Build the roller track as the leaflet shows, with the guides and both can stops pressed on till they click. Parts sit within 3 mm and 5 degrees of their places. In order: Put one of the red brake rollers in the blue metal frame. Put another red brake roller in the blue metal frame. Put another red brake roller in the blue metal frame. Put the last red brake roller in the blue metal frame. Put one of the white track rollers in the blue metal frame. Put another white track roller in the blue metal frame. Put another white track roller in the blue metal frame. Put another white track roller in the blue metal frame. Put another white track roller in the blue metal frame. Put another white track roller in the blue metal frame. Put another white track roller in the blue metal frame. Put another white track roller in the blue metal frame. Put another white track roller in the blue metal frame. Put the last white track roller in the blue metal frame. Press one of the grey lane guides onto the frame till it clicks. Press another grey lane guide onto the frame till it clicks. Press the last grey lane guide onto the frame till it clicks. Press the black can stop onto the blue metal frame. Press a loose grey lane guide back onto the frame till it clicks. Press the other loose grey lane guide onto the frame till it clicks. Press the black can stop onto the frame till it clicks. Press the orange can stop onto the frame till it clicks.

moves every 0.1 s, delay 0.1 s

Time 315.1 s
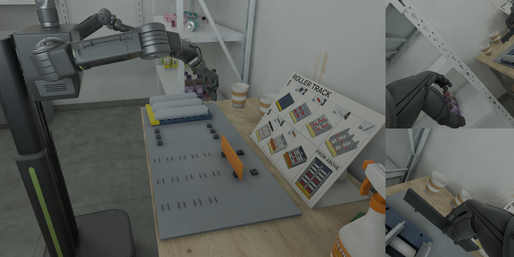C527 R519597537503600501597497524000t512534605i520546605m505546605r491536547l482535543e470533464 L426563627529595508408530475063t512499604i520423605m505423606r492466556l482467550e326564615

R489518529
R493519516
R497513506
hold
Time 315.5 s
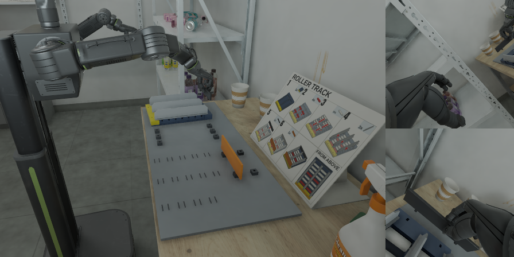C527 R516602546503600501597496524000t512534605i520546605m505546605r491536547l482535543e469536471 L426563627529595508408530475063t512499604i520423605m505423606r492466556l482467550e326564615

hold
hold
hold
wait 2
R499499497
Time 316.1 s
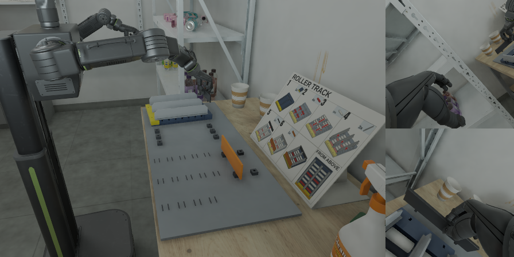C527 R516604547504600501597496524000t512534605i520546605m505546605r491536547l482535543e469538472 L426563627529595508408530475063t512499604i520423605m505423606r492466556l482467550e326564615

Ri495481489
hold
hold
hold
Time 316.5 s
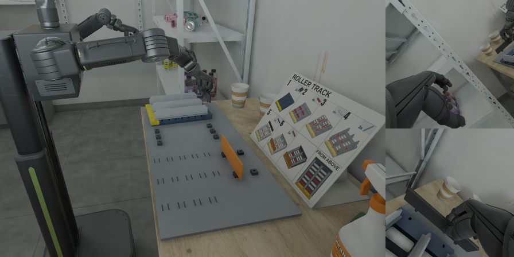C527 R516604547504600501597496524000t512534605i520546605m505546605r491536547l482535543e469538471 L426563627529595508408530475063t512499604i520423605m505423606r492466556l482467550e326564615

R500504498499501500500
R500510498
R500515498499502500500
R499518499
R499518499
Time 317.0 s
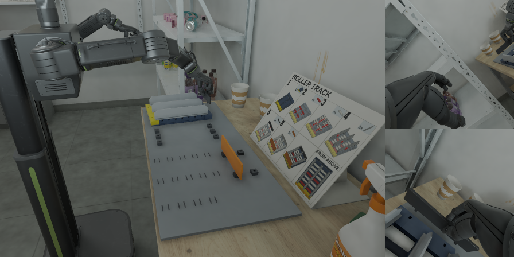C527 R516607547504600500597496523000t512534605i520546605m505546605r491536547l482535543e469539472 L426563627529595508408530475063t512499604i520423605m505423606r492466556l482467550e326564615

R499516499500500499500
R499512498
R499508499
hold
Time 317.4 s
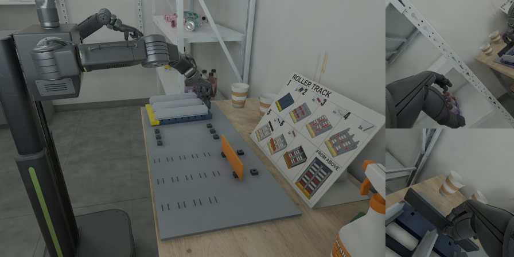C527 R516613546504600500597496523000t512534605i520546605m505546605r491536547l482535543e469543473 L426563627529595508408530475063t512499604i520423605m505423606r492466556l482467550e326564615

hold
hold
hold
R499500499500499500500
R499501499
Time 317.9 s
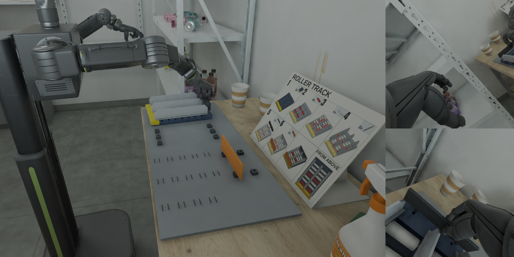C527 R516614547504600500597496523000t512534605i520546605m505546605r491536547l482535543e469544474 L426563627529595508408530475063t512499604i520423605m505423606r492466556l482467550e326564615

R499503499e499501503
R499504499e499502504
R499504499e499502504
R499504499e499503503
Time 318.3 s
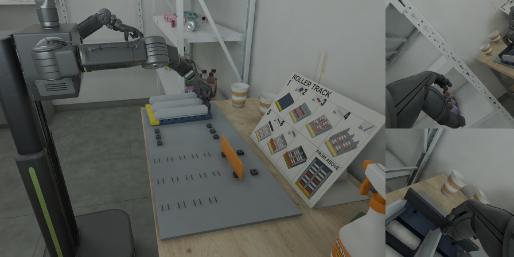C527 R516615547504600500597496524000t512534605i520546605m505546605r491536547l482535543e469544474 L426563627529595508408530475063t512499604i520423605m505423606r492466556l482467550e326564615

R499504498e499502501
R499504498
R499504498
R499503499
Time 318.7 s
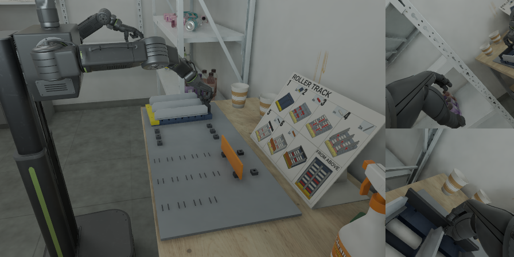C527 R516617547504600500597496524000t512534605i520546605m505546605r491536547l482535543e469545474 L426563627529595508408530475063t512499604i520423605m505423606r492466556l482467550e326564615

R499502499
hold
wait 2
R499502499
R499505499
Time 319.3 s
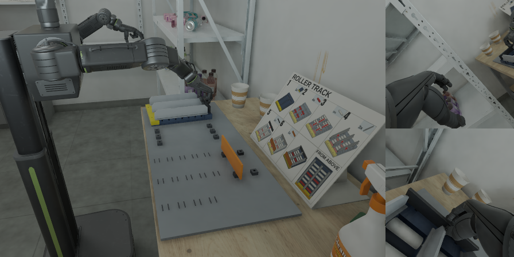C527 R516617547504600500597496524000t512534605i520546605m505546605r491536547l482535543e468545475 L426563627529595508408530475063t512499604i520423605m505423606r492466556l482467550e326564615

R499507499
R499507499e500511502
R499507499e500512499 Le499498500
R500508499e500514499
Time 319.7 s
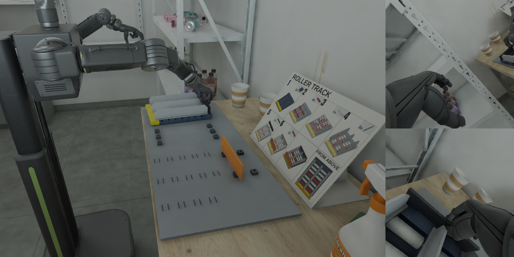C527 R516618547505600500597496524000t512534604i520546605m505546605r491536547l482535543e468546475 L425563627530595508408531475063t512499604i520423605m505423606r492466556l482467550e326564615

Rt505536478
R500506498
R499504498
R499502498
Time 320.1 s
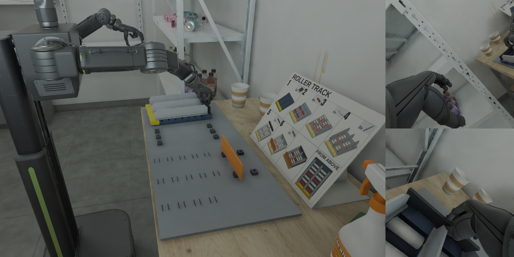C527 R516618547505600500597495524000t512534605i520546604m505546605r491536547l482535543e469548474 L425562627530595508408531476063t512499604i520423605m505423606r492466556l482467550e326563615

hold
hold
hold
R499502499t505533480i496482491m499483490
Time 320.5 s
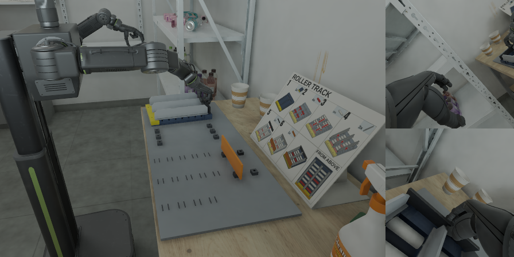C527 R516618547505600500597496524000t512534605i520546605m505546605r491536547l482535543e469548474 L426563627530595508408530475063t512499604i520423605m505423606r492466556l482467550e326563615

Rt504526487i497486494m499487493r500501499l500500499
R499501499t502518492i498490496m500491495
R499500499t501514495i498492497m499493497
R499499499t500511496i498494497m498495498
R499498499t500509497i498495498m498496498
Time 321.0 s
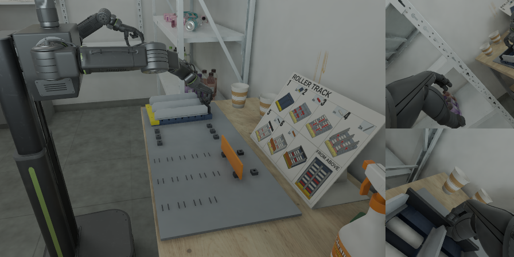C527 R516618547504600500597496524001t512533605i520546605m506547605r491536546l482535542e469548474 L426563627529595508408530476063t512499604i520423605m505423606r492466556l482467550e326563615

R499497499t500508498i499496499m499496499r500500501l500500501
R499496499t501507498i499497499r500499502l501500502
R499496499t501506498i499497499m500497498r500499503
Ri499498499m500497498r500499503l501499502
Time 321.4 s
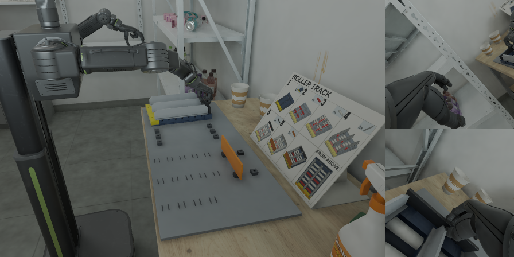C527 R516618547504600500597496524002t512532605i520547605m505547606r491536548l482535543e469548474 L426563627529595508408530475063t512499604i520423605m505423606r492466556l482467550e326564615

Rt501505499l500499502
Rm500497499r500499502l500499502
Ri500499500r500499502l500499502
hold
Rr500500501
Rr500500501l501500501
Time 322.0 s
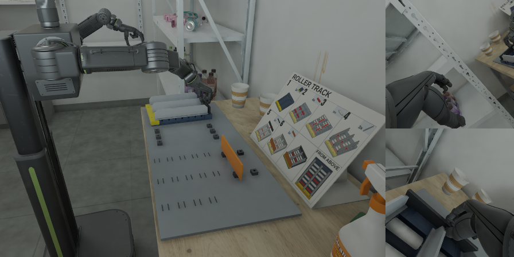C527 R516617547504600500597496524004t512531605i520547606m506547606r492534553l482533548e469548473 L426563627529595508408530475063t512499604i520423605m505423606r492466556l482467550e326564615

Rt500502499m500499499l500500501
Rt499500500i500500499m499500500r500500499l500500499
R499497499t500499500i500501500m500501500r500500499l500500499
Rt500498500i500502500m500502500
R499493498t500498500i500503501m500503500
R499486498t500496500i500504500m500503500r500500501
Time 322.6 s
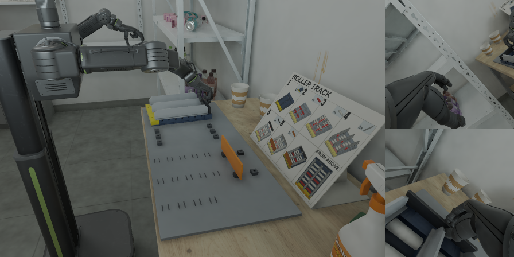C527 R516617547504600500597496524007t512530606i520549605m506549606r492534552l482533547e469547474 L426563627529595508408530475063t512499604i520423605m505423606r492466556l482467550e326564615

R500478490t501492499i500508500m500507500r500500502l500500501
R503472476t501492499i500508499m500507499e506480475
R507474456500500501500i500504500r500500502l500500501e508476458
R510479436t500498500l501500501e508477441
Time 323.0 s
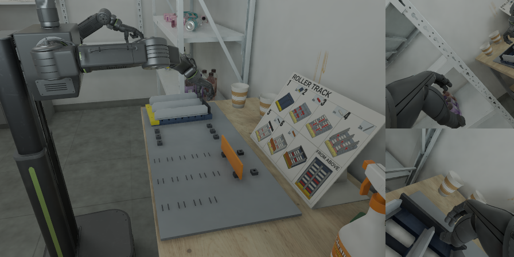C527 R517609541505600500597496524023t513521605i520557605m506557605r492534554l482533548e471542466 L426563627530595508408530475063t512499604i520423605m505423606r492466556l482467550e326564615

R511486422r500500502l501500501e505481430
R512490415500501502500l500500501e501487427
R512492413l500500502e495490426
R512494412e489493426
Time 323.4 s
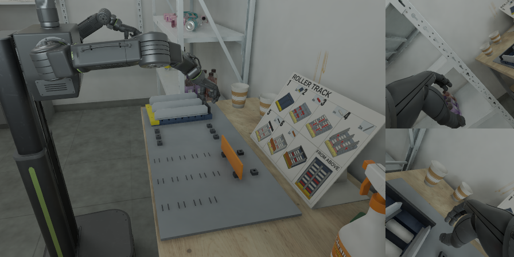C527 R521605516503600500597497523024t513521605i520557605m506558605r492534555l482533549e471536443 L426563627530595508408531476063t512499604i520423605m505423606r492466556l482467550e326564615

R512495412500501501500e484495429
R512496412e480497433
R512497412500501502500e476499437
R512498412e474503442
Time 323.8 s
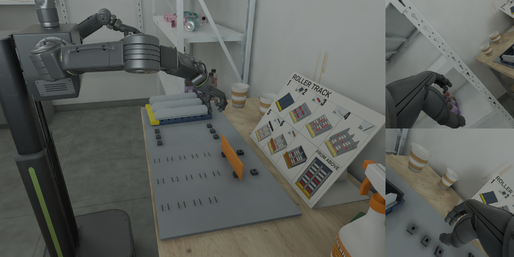C527 R525604492503600501597497523024t513521605i520557605m506558605r492534556l482533550e467535426 L426563627530595508408531475063t512499604i520423605m505423606r492466556l482467550e326564615

R512499413500501501500e471504446
R512500413500502501500e470506451
R512501413e470506457
R512500413e470506462
